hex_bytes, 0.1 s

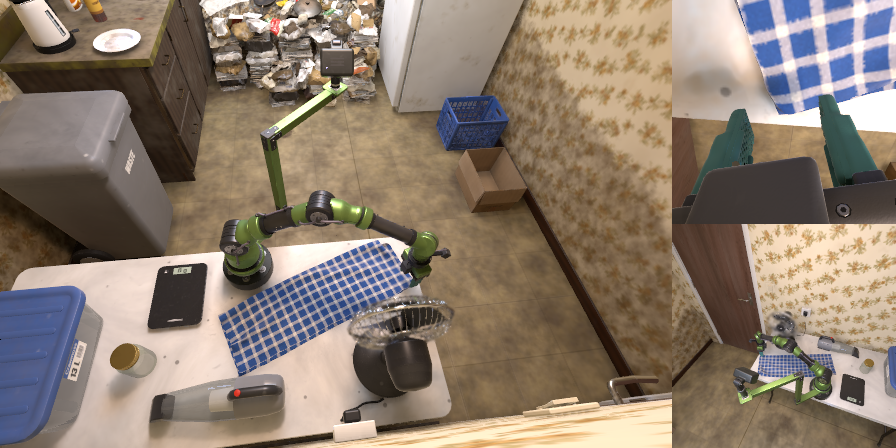R 276 1002 450, 1 100 0, -38 0 92, 53. Camera 1819, 2 84 55, 100 -3 0

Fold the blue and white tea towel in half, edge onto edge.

7E98AD78A7FD7FD7E43A6
